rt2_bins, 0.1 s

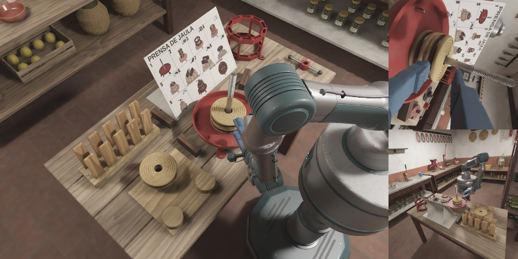R 423 104 172, 77 -60 -21, 17 -13 98, 43. Base. Camera 171 669 1029, 35 -43 -83, -79 -62 -1

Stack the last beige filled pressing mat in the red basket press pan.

0 125 130 131 127 127 127 134 128 128 128
